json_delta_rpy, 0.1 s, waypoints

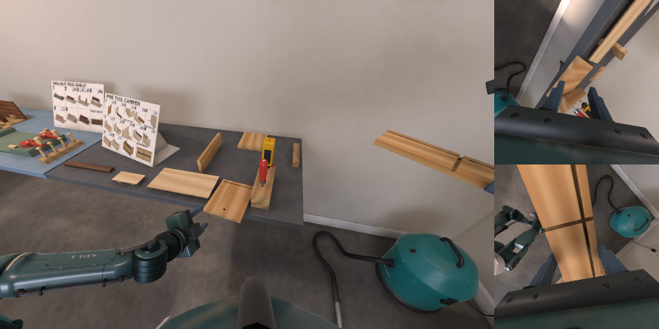R 354 -431 351, 0 0 -100, 64 -77 0, 75. L 439 162 73, 84 -22 -50, 54 29 79, 45. Base. Head 2 39. Camera 115 3 558, 78 3 -63, 4 -100 0

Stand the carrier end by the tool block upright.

{"right": {"position": {"x": 0.3, "y": -0.3, "z": 0.0}, "rotation": {"roll": -0.3, "pitch": 0.1, "yaw": 0.3}, "grip": 0.59}, "left": {"position": {"x": 2.9, "y": -6.1, "z": -4.9}, "rotation": {"roll": 1.9, "pitch": -4.2, "yaw": -1.1}}, "base": {"forward": -0.4, "left": -0.3, "turn_left": 0.0}}
